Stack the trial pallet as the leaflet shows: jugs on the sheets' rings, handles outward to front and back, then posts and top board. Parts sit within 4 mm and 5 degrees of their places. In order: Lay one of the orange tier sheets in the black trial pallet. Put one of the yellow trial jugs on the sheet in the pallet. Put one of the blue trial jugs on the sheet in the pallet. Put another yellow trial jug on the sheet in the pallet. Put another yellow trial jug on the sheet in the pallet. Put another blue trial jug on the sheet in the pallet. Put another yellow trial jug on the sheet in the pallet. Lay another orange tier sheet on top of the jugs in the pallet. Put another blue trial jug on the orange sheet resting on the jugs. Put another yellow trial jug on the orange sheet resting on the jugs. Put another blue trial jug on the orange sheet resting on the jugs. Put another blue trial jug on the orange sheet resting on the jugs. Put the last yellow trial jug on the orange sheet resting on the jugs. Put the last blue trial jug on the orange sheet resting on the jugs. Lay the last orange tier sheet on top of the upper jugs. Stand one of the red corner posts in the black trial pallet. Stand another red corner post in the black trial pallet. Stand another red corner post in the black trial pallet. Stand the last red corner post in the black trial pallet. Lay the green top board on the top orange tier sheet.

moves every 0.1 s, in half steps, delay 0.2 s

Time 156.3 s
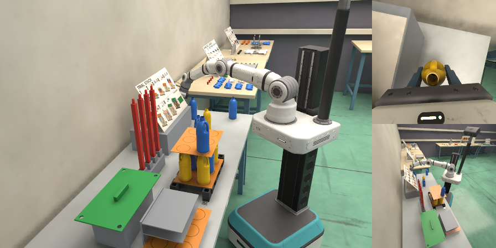C525 R472694727462593501503501600054e549605659

R502492500
R502482500
R502466500
R502456500
R504440500
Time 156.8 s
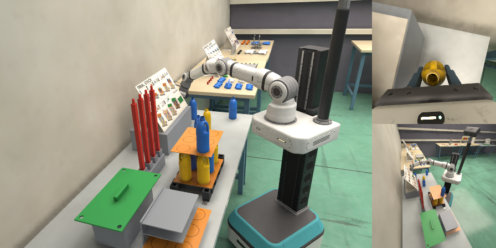C525 R473691727462593501503501600054e549603659

R504426500
R508412502
R514406502500500498500
R518404504
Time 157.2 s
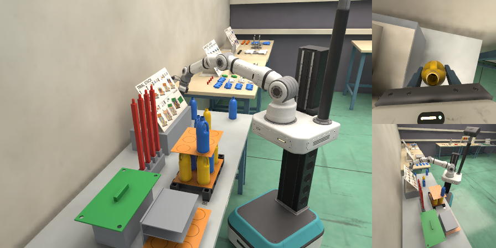C525 R473680727462593501503500600054e550595658

R520404504
R522406502500498500500
R528410498500496500500
R542426482500488500500
